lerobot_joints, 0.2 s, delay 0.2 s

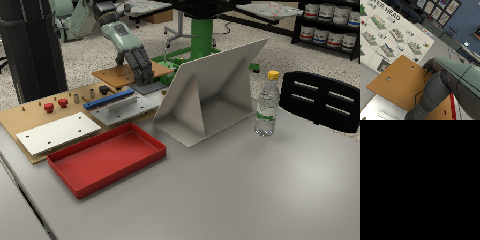R joints 17 25 102 5 -90 -2, 685 -139 1095, 1 6 -100, 98 -21 -1, 115, tips 19 -17 144, 28 137 142, 5 135 144, -16 136 139. Torso joints 790. Base. Camera 1378 -847 1502, -50 70 -51, 81 59 1
{"j1.pos": 16.8, "j2.pos": 24.7, "j3.pos": 102.0, "j4.pos": 5.3, "j5.pos": -90.2, "j6.pos": -1.6, "grip.pos": 100, "thumb_x.pos": 18.9, "thumb_y.pos": -17.3, "thumb_z.pos": 143.6, "index_x.pos": 27.5, "index_y.pos": 136.6, "index_z.pos": 141.7, "middle_x.pos": 5.3, "middle_y.pos": 135.0, "middle_z.pos": 143.9, "ring_x.pos": -16.3, "ring_y.pos": 136.5, "ring_z.pos": 138.9, "t1.pos": 790.2, "forward.pos": 0.0, "left.pos": 0.0, "turn_left.pos": 0.0}

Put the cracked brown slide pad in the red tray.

{"j1.pos": 24.3, "j2.pos": 33.1, "j3.pos": 87.7, "j4.pos": 9.6, "j5.pos": -84.8, "j6.pos": -8.6, "grip.pos": 100, "thumb_x.pos": 18.2, "thumb_y.pos": 8.4, "thumb_z.pos": 148.6, "index_x.pos": 27.3, "index_y.pos": 125.3, "index_z.pos": 145.8, "middle_x.pos": 5.1, "middle_y.pos": 127.0, "middle_z.pos": 145.9, "ring_x.pos": -16.2, "ring_y.pos": 132.6, "ring_z.pos": 140.2, "t1.pos": 790.3, "forward.pos": 0.1, "left.pos": 0.0, "turn_left.pos": 0.0}
